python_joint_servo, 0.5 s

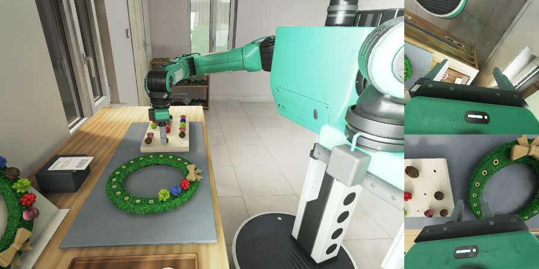R joints 73 47 -79 110 79 -92 70, 542 -214 110, 0 0 -100, 14 99 0, 39. L joints 85 82 -71 127 -82 101 -135, 417 401 253, 0 0 -100, 0 100 0, 110. Torso joints 606. Base. Camera 677 544 485, -32 -84 -43, -94 35 1
right.servo_j([1.282, 0.825, -1.383, 1.924, 1.373, -1.609, 1.222])
right.gripper.move(0.039)
left.servo_j([1.478, 1.433, -1.237, 2.210, -1.436, 1.771, -2.353])
left.gripper.move(0.110)
torso.move(0.606)
base.move(0.000, 0.000, 0.000)

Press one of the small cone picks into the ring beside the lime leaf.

right.servo_j([1.227, 1.045, -1.373, 1.968, 1.376, -1.543, 1.135])
left.servo_j([1.475, 1.433, -1.240, 2.210, -1.440, 1.768, -2.354])
torso.move(0.608)
